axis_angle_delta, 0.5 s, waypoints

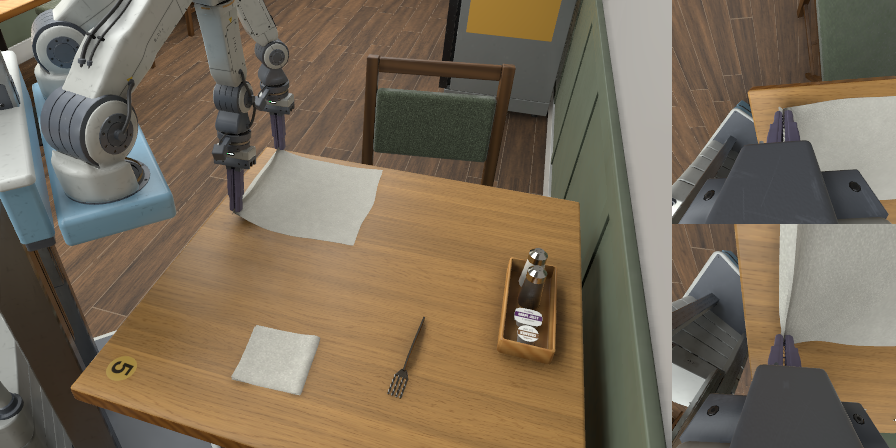R 521 -40 37, -14 -15 -98, 72 -70 0, 2. L 707 160 37, 1 -1 -100, 72 -69 2, 2. Camera 269 -1019 778, 35 69 -63, 89 -45 0

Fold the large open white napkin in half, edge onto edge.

right position: -3.1 2.9 7.8; rotation: -0.16 0.56 0.81 0.6; gripper: 0.3
left position: -3.1 3.0 8.0; rotation: 0.95 0.28 0.13 0.8
